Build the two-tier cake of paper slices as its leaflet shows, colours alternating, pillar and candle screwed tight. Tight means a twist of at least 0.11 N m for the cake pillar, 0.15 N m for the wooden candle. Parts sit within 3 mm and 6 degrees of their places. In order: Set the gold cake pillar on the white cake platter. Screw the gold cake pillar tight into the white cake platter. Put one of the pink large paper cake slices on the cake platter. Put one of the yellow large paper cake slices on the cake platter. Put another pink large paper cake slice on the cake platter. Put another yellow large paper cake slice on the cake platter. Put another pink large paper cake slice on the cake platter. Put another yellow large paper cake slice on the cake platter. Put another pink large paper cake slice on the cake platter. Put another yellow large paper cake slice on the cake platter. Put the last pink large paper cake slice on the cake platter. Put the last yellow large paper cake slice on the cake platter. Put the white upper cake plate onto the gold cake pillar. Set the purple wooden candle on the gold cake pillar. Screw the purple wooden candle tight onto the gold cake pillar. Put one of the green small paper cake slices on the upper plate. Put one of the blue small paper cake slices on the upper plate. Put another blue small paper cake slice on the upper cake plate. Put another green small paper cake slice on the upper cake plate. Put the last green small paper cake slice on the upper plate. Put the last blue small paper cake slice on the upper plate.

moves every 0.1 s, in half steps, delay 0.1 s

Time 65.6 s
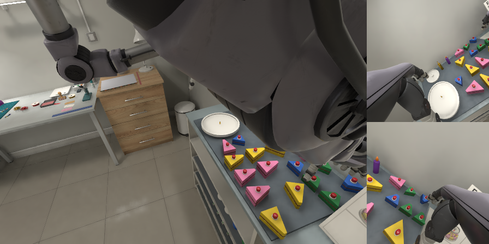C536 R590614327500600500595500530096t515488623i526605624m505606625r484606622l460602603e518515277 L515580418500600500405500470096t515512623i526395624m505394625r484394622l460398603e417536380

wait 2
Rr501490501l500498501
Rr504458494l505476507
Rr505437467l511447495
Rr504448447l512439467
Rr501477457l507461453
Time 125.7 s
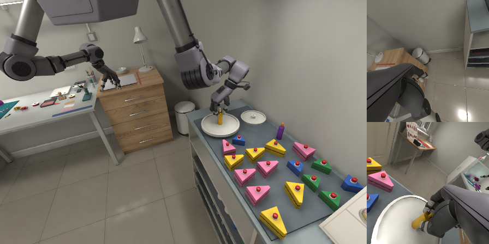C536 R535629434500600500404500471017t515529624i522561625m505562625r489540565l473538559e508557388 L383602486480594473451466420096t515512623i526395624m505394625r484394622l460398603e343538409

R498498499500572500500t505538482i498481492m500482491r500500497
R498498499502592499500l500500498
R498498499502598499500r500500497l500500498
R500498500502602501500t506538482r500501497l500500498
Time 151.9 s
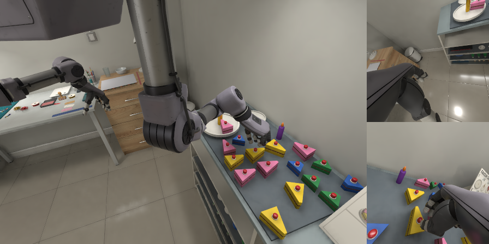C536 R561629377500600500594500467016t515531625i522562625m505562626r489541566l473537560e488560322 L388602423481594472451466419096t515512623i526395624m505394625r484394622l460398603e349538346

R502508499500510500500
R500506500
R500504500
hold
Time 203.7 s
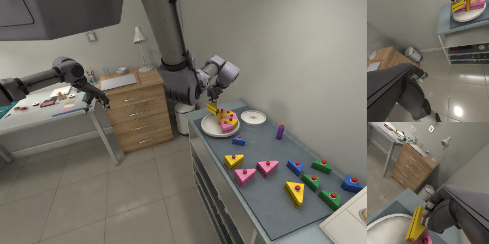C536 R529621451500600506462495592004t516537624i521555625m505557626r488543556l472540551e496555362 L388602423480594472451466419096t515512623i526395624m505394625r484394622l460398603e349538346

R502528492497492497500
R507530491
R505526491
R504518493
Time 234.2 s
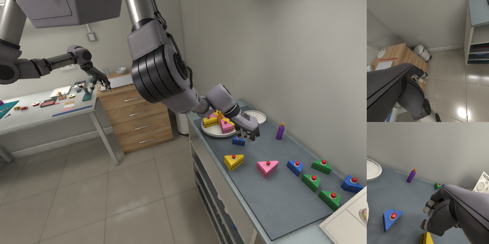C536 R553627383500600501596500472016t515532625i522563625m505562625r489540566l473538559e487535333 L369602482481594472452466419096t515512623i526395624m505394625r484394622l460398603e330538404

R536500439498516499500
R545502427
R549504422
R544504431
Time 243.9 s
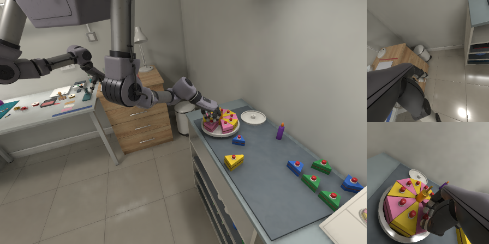C536 R522631427506600496600494497015t515532624i522562625m505562625r489541561l473539555e451555367 L369602482481594472452466419096t515512623i526395624m505394625r484394622l460398603e330538404

R511478461499520502500i500501500l500499503
R518488436501534502500m500501500l500499502
R524496413501546502500r500500501
R530502400501552502500l500500501
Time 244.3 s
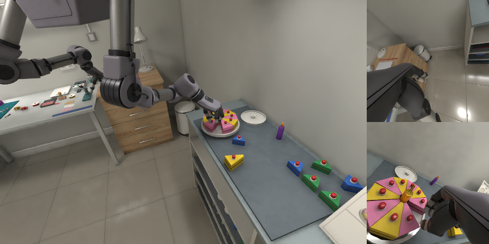C536 R525627416504600496597495478016t515531624i522563625m505562625r489540565l473537559e452553362 L369602482481594472452466419096t515512623i526395624m505394625r484394622l460398603e330538404

R533506395502554501500
R532506399502554501500
R528504398501554502500
R528504400501552502500
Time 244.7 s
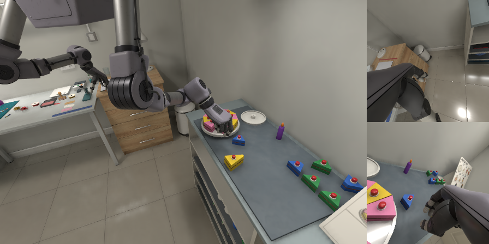C536 R532628394501600498581498441016t515531624i522563625m505563625r489540566l473538559e463549351 L369602482481594472452466419096t515512623i526395624m505394625r484394622l460398603e330538404

R525504401502550501500
R522502415502544501500
R516500434500534500500
R512502458500526500500
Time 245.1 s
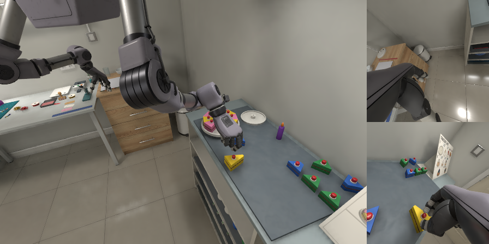C536 R537628374500600500556500417016t515531624i522563625m505563625r489540566l473538560e476542339 L369602482481594472452466419096t515512623i526395624m505394625r484394622l460398603e330538404

R505510476500516500500
R502512492500508500500
R501508498
R500504500
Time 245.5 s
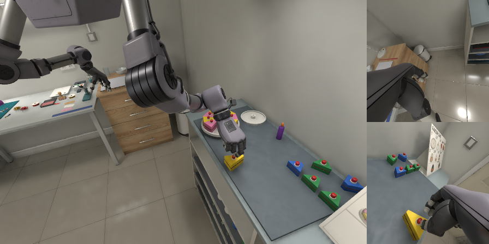C536 R538630369501600500546500411016t515531624i522563625m505563625r489540566l473538560e481540338 L369602482481594472452466419096t515512623i526395624m505394625r484394622l460398603e330538404

R500502500499500502500
hold
hold
hold
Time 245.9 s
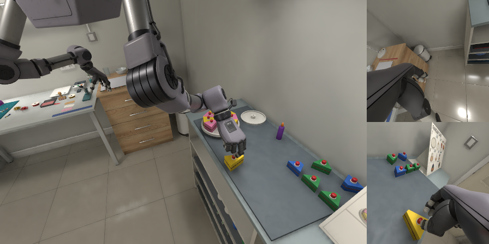C536 R538631369500600500546500411016t515531624i522563625m505563625r489540566l473538560e481541338 L369602482481594472452466419096t515512623i526395624m505394625r484394622l460398603e330538404

R500514500
R500528500
R499532502
R502524501
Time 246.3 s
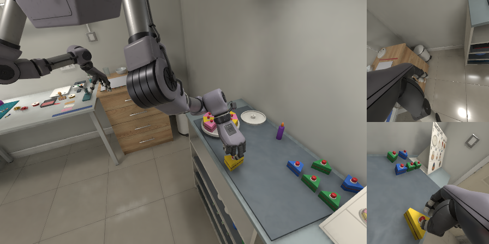C536 R538635369499600500546500411016t515531624i522563625m505563625r489540566l473538560e480542340 L369602482481594472452466419096t515512623i526395624m505394625r484394622l460398603e330538404

R502514501
R500508500
hold
hold
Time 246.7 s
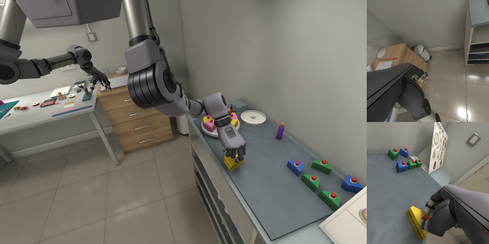C536 R538638370500600500546500411016t515531624i522563625m505563625r489540566l473538560e479544342 L369602482481594472452466419096t515512623i526395624m505394625r484394622l460398603e330538404

hold
Rt500503500i500497500m500497500
Rt500505500i500495500m500496500
Rm500496500
Rt500505500i500495500m500496500
Rt500499500i500495500m500496500
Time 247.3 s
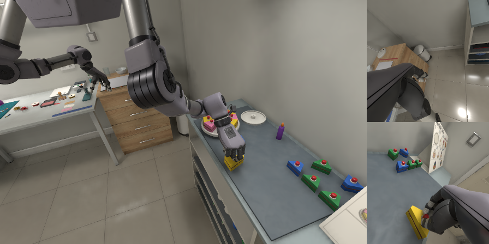C536 R538637370500600500546500411008t515535625i521559625m505559625r489540566l473538560e479544342 L369602482481594472452466419096t515512623i526395624m505394625r484394622l460398603e330538404

Rt500499500i500500499m500495500
Rt500505499i500498499m500500499
Rt501511497i500497499m500500499r500500498l500500499
Rt501512497i500496499m500499499r500500497l500500497
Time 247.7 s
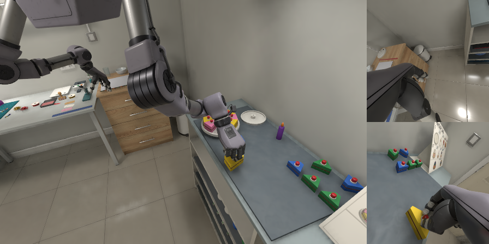C536 R538637369500600500546500411007t515535625i521557625m505557625r489540566l473538559e479544342 L369602482481594472452466419096t515512623i526395624m505394625r484394622l460398603e330538404

Rt501509497i500495498m500497499
Ri500494498r500500497
R500490500m500496498r500500497l500500498
R499470502t501509497l500500498
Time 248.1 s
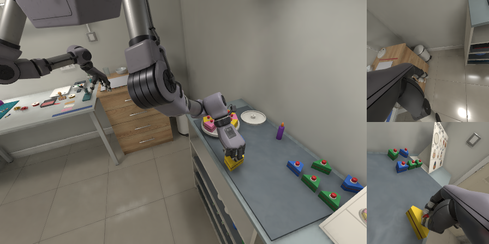C536 R538637370500600500546500411006t515537624i521557625m505557625r489540562l473538557e479544342 L369602482481594472452466419096t515512623i526395624m505394625r484394622l460398603e330538404

R500450508500488500500r500500497l500500498
R499434518498464499500l500500498
R496436538496446499500t501510497i499493498r500501497l500501498
R488448565497438497500t501511496m500495498l500501498
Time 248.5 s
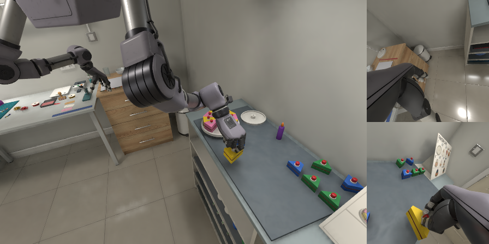C536 R538625373500600499561499421005t515537624i521557625m505557625r489540559l473538554e480539336 L369602482481594472452466419096t515512623i526395624m505394625r484394622l460398603e330538404

R483468584497436497500r500501498l500501498
R481486590497436497500r500501499
R484496589499438498500t502511497r500501499l500501499
R484498587499442498500
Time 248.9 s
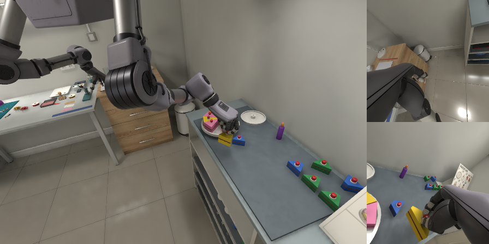C536 R534619390503600496591496458005t515537624i521557626m505557625r488542557l473539552e469541338 L369602482481594472452466419096t515512623i526395624m505394625r484394622l460398603e330538404

R483498584499454498500
R482498586501476498500
R484498581
R488496567502498501500
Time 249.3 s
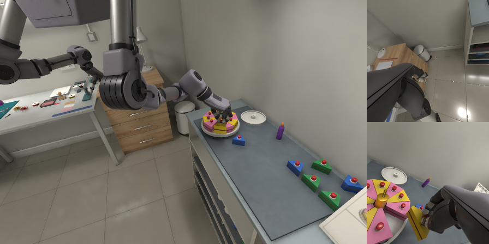C536 R531619409505600496599494484005t515537624i521557626m505557625r488542556l472540551e460547348 L369602482481594472452466419096t515512623i526395624m505394625r484394622l460398603e330538404

R492500545
R495510526
R497514512
R499510504
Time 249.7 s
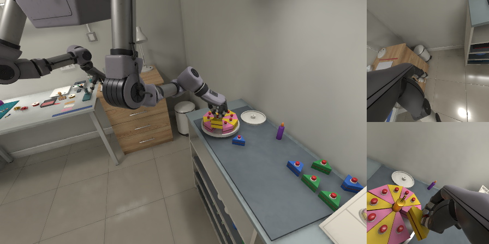C536 R529620418505600497599494485005t515537624i521557626m505557625r488542556l472540551e456552358 L369601482481594472452466419096t515512623i526395624m505394625r484394622l460398603e330538404

R500506500i499492497m500496498r500501499l500501499
hold
hold
hold
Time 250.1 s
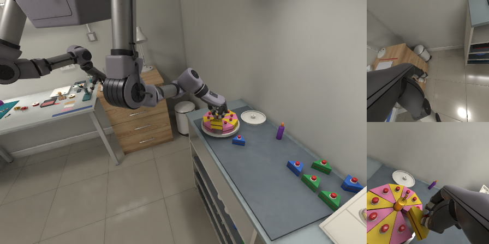C536 R529621418505600497599494485005t515537624i521557625m505557625r488543555l472540551e456552359 L369602482481594472452466419096t515512623i526395624m505394625r484394622l460398603e330538404

R501510502507492498500
R500522506511486497500
R502530509509490498500
R504530514
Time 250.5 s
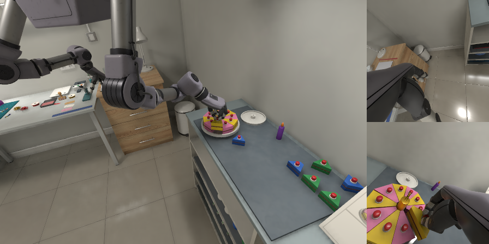C536 R529624419506600502599494491005t515537624i521556625m505557625r488543555l472540550e456552357 L369602482481594472452466419096t515512623i526395624m505394625r484394622l460398603e330538404

R505526512
R502518507
R501514502
R501514502
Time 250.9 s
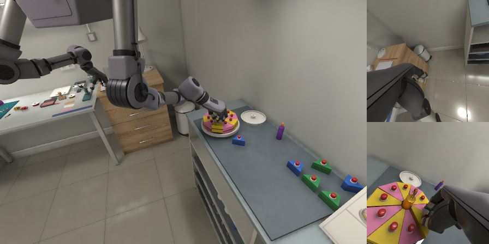C536 R530629421507600503599494491005t515537624i521556625m505557625r488543555l472540550e458553359 L369602482481594472452466419096t515512623i526395624m505394625r484394622l460398603e330538404

R500512500
R501510498
hold
R500500500
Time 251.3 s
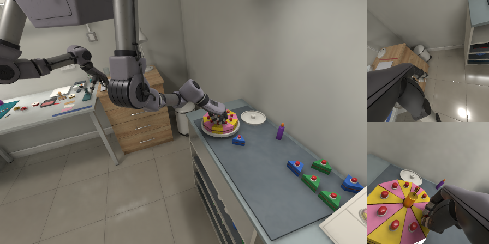C536 R530632421507600503599494491005t515537624i521556625m505557625r488543555l472540550e458553360 L369602482481594472452466419096t515512623i526395624m505394625r484394622l460398603e330538404

hold
hold
hold
Rt500505498i500496498m500498499
Rt500499500i500499500m500499500
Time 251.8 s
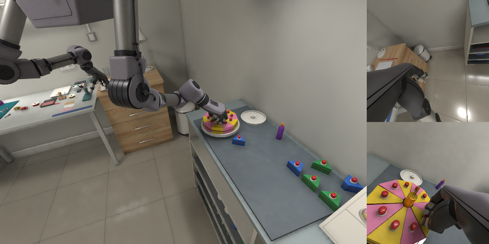C536 R530632421507600503599494491005t515537624i521556625m505557625r488543555l472540550e458553360 L369602482481594472452466419096t515512623i526395624m505394625r484394622l460398603e330538404

Ri500501500m500501500
Ri500501500
Rt500500499i500501500m500502500
Rt500499500i500501500m500502500
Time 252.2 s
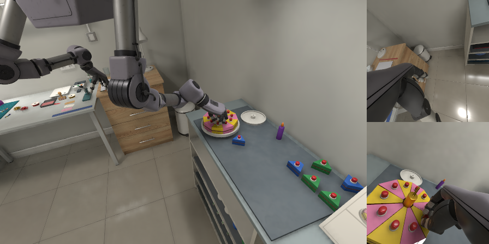C536 R530632421507600503599494491008t515535625i521558626m505558625r488543555l472540550e458553360 L369602482481594472452466419096t515512623i526395624m505394625r484394622l460398603e330538404

Rt500496500i500505500m500505500
hold
Rm500502500r500499503l500499503
Ri500501500r500499505l500499504
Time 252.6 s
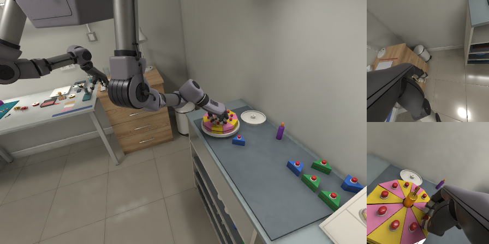C536 R530632421507600503599494491016t515531624i522562626m505563625r488543555l472540550e458553360 L369602482481594472452466419096t515512623i526395624m505394625r484394622l460398603e330538404

Rr500499505l500499504
Rr500499505l500499505
Rr500499505
Rr500499505l500499504
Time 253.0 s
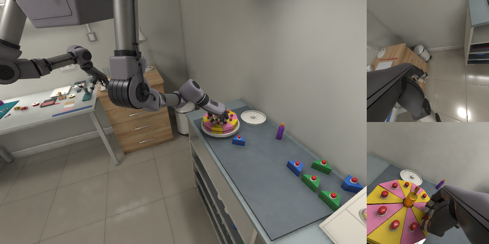C536 R530632421507600503599494491016t515531624i522563626m505562625r488541562l473539556e458553360 L369602482481594472452466419096t515512623i526395624m505394625r484394622l460398603e330538404

Rr500499503l500499502
R500492500t500497500i500503500m500504500
R501476502t500493500i501507500m500507500
R514468508t500492500i501508500m500509500
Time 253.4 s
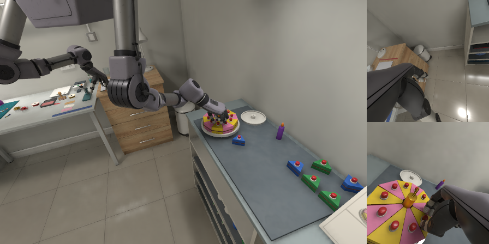C536 R530630421507600503599494491020t515529624i522564626m505564625r489540566l473538559e458553360 L369602482481594472452466419096t515512623i526395624m505394625r484394622l460398603e330538404

R534472518499502502500
R558482531499504502500
R576492540498506501500
R587498545498506501500
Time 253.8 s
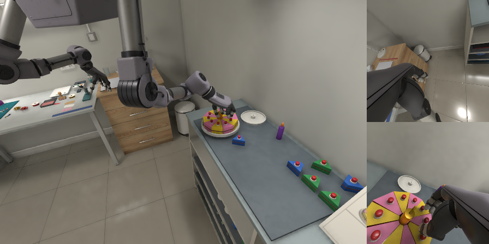C536 R539625426506600503599495489033t515523624i523571626m505572625r489540566l473538559e464555362 L369602482481594472452466419096t515512623i526395624m505394625r484394622l460398603e330538404

R592500549497506503500
R592502549499506504500
R590500548499504502500
R591500546498506501500
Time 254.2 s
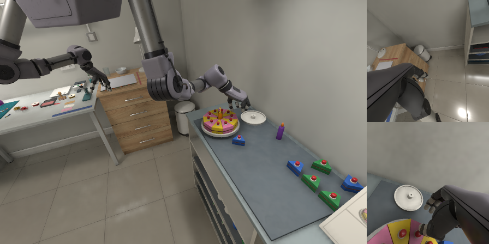C536 R559626436503600502599497485034t515523624i523571626m505572625r489540566l473538559e482558375 L369601482481594472452466419096t515512623i526395624m505394625r484394622l460398603e330538404

R593502547498506501500
R584512542499506502500
R568534533499506502500
R544546523499504502500
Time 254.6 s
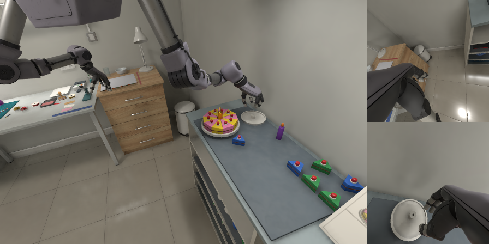C536 R578628446501600500598499481034t515523624i523571626m505572625r489540566l473538559e497557392 L369602482481594472452466419096t515512623i526395624m505394625r484394622l460398603e330538404

R522548512
R506540502500502500500
R500528500
R499516502
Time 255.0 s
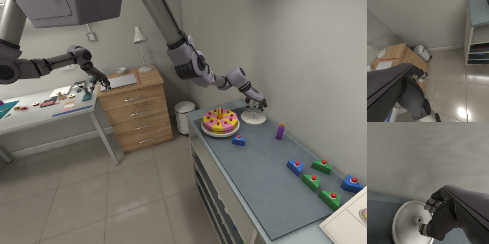C536 R583637448500600500598500478034t515523624i523571626m505572625r489540566l473538559e502554404 L369602482481594472452466419096t515512623i526395624m505394625r484394622l460398603e330538404

R500510500
hold
hold
hold
R500516500
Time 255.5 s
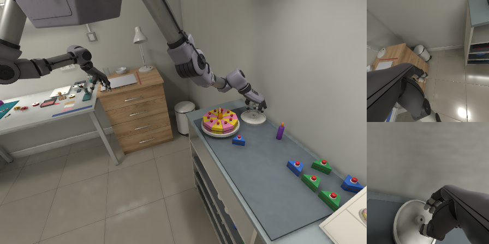C536 R583639448500600500598500478034t515523624i523571626m505572625r489540566l473538559e503554406 L369602482481594472452466419096t515512623i526395624m505394625r484394622l460398603e330538404

R500530500
R501530502
R502526501
R500518500
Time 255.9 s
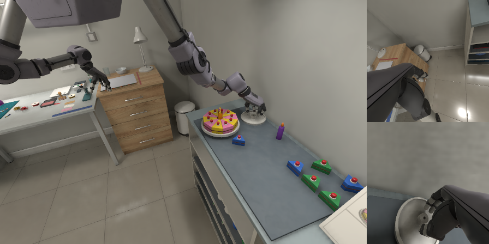C536 R583644448500600500598500478034t515523624i523571626m505572625r489540566l473538559e504552411 L369602482481594472452466419096t515512623i526395624m505394625r484394622l460398603e330538404

R498510499
hold
hold
hold
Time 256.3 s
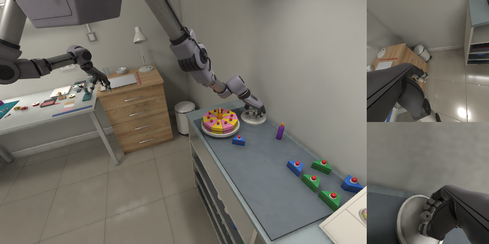C536 R583647448500600500598500478034t515523624i523571626m505572625r489540566l473538559e505551414 L369602482481594472452466419096t515512623i526395624m505394625r484394622l460398603e330538404

hold
hold
R502500499
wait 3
Rt500503500i500498500m500499500
Rt500506500i499494500m500496500
hold
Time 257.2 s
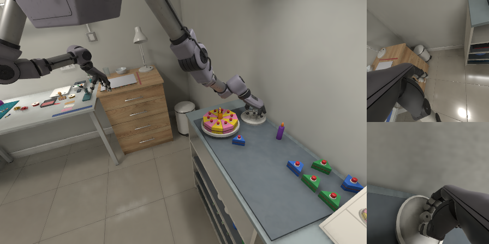C536 R583647448500600500598500478033t515523624i523571626m505572625r489540566l473538559e506551414 L369602482481594472452466419096t515512623i526395624m505394625r484394622l460398603e330538404

Rt500505500i499494500m500496500
Rt500504500i499494500m500496500
Rt500499500i499494500m500496501
Rt500499500m500496501
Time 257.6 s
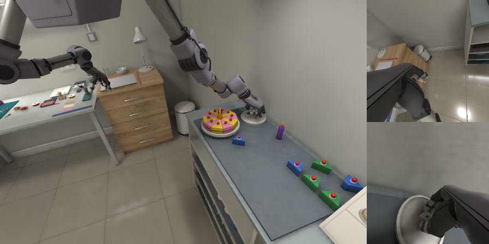C536 R583647448500600500598500478022t515528625i522564626m505567625r489540566l473538559e506551414 L369602482481594472452466419096t515512623i526395624m505394625r484394622l460398603e330538404

Ri500499499m500495500
Rm500494499
Rm500494499
Rt501505499i500496499m500499499
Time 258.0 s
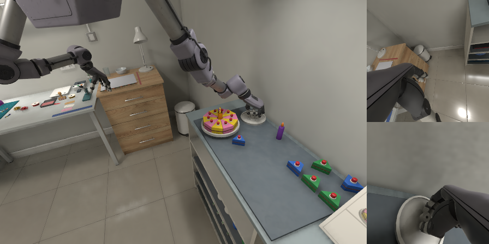C536 R583647448500600500598500478020t515527625i522562625m505562626r489540566l473538559e506551414 L369602482481594472452466419096t515512623i526395624m505394625r484394622l460398603e330538404

Rt501510498i500494499m500498499r500500498l500500499
Rt501514496i499493498m500496497r500500497l500500497
R500496500t501510498i500495499m500496498
R500482500r500500497
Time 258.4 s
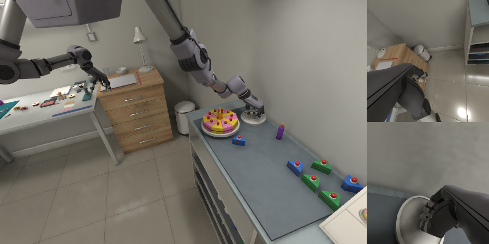C536 R583647448500600500598500479017t515529624i522561625m505561625r489540564l473538557e506551414 L369602482481594472452466419096t515512623i526395624m505394625r484394622l460398603e330538404

R502462499t501508498r500500497l500500498
R501436498500492500500l500500498
R496412499500484500500t501509498r500500497l500500498
R485404496500480500500t501510497i500494498l500501498
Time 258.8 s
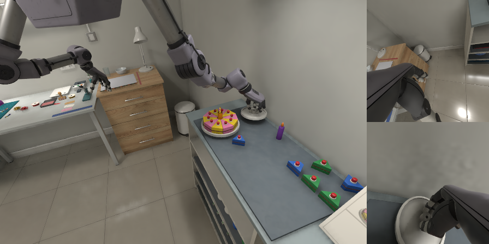C536 R583636448500600500598500482017t515528624i522561626m505561625r489540560l473538555e503554405 L369601482481594472452466419096t515512623i526395624m505394625r484394622l460398603e330538404

R471406494500478500500t501512497m500495498r500501497l500501498
R451420489499478502500i499493498l500501498
R434438484499480502500l500501498
R417458479500480500500r500501499
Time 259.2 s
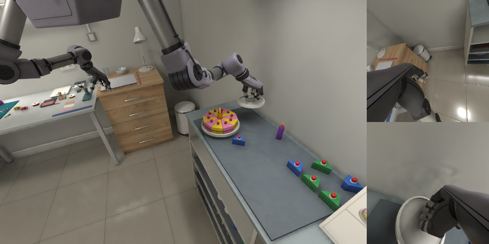C536 R575617446500600500600500498017t515529624i522561626m505561625r488541557l473539552e498556386 L369602482481594472452466419096t515512623i526395624m505394625r484394622l460398603e330538404

R403472475500478500500l500501499
R400486472499478502500
R401492475499478502500
R407496476500480500500
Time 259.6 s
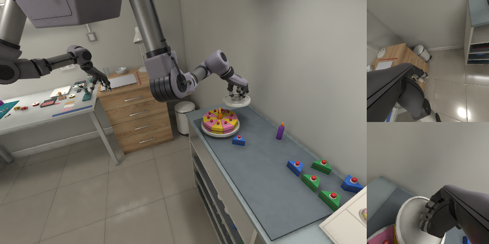C536 R554611440500600500599500515017t515529624i522561626m505561625r488542556l472540551e485557371 L369602482481594472452466419096t515512623i526395624m505394625r484394622l460398603e330538404

R417496477500482500500r500501499
R433496481500484500500
R452498487499488502500
R473506492499492502500
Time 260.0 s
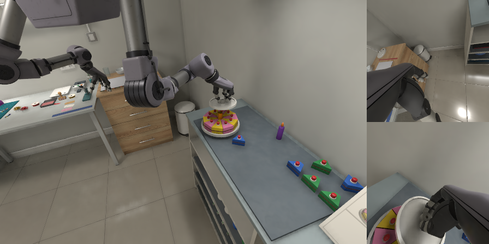C536 R537610436501600500596499527017t515529624i522561626m505561625r488543556l472540551e469555362 L369602482481594472452466419096t515512623i526395624m505394625r484394622l460398603e330538404

R488512497
R496510499502498501500
R500506500
hold
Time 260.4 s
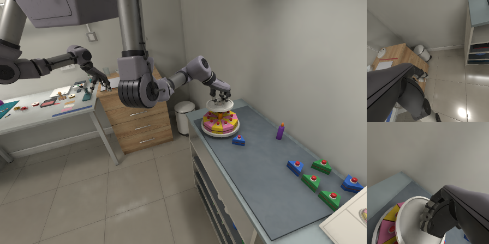C536 R535612435500600500595500530017t515529624i522561626m505561625r488543556l472540551e465554360 L369602482481594472452466419096t515512623i526395624m505394625r484394622l460398603e330538404

hold
R500500500
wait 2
R504502499504500499500
R507502498508500500500
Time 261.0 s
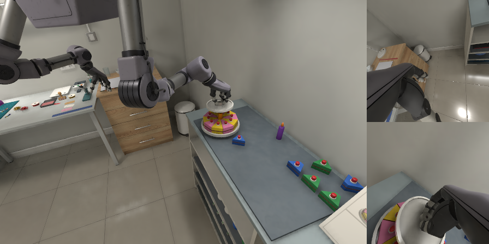C536 R535613435500600501595499530017t515529624i522561626m505561625r488543556l472540551e465554360 L369602482481594472452466419096t515512623i526395624m505394625r484394622l460398603e330538404

R505504497508500500500
hold
R500504500
R500506500
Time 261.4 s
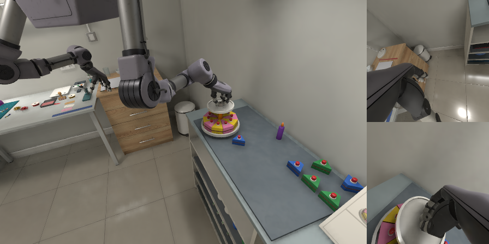C536 R535614435500600505595498530017t515529624i522561626m505561625r488543556l472540551e467553358 L369602482481594472452466419096t515512623i526395624m505394625r484394622l460398603e330538404

R500508500
R500508500
R500510500
R500512500
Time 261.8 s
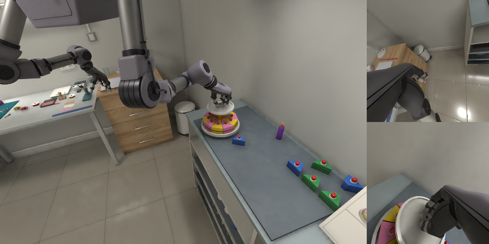C536 R535616435500600505595498530017t515529624i522561626m505561625r488543556l472540551e466553358 L369602482481594472452466419096t515512623i526395624m505394625r484394622l460398603e330538404

R500510500
R502510501
R502510501
R500510500
